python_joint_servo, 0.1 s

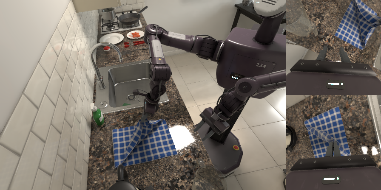R joints 127 64 -127 113 -74 -12 12, 517 -360 1036, 38 -22 -90, -80 -57 -20, 3. L joints 138 6 -125 116 -34 1 0, 460 -74 1060, 41 -31 -86, -38 -91 15, 42. Torso joints 755. Camera 884 -23 1733, -53 -45 -72, -58 81 -9
right.servo_j([2.223, 1.111, -2.219, 1.970, -1.298, -0.208, 0.207])
right.gripper.move(0.003)
left.servo_j([2.401, 0.108, -2.187, 2.028, -0.599, 0.023, 0.005])
left.gripper.move(0.042)
torso.move(0.755)

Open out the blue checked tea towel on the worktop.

right.servo_j([2.222, 1.111, -2.219, 1.970, -1.298, -0.210, 0.209])
right.gripper.move(0.005)
left.servo_j([2.300, -0.034, -2.229, 1.886, -0.541, -0.028, -0.096])
torso.move(0.756)
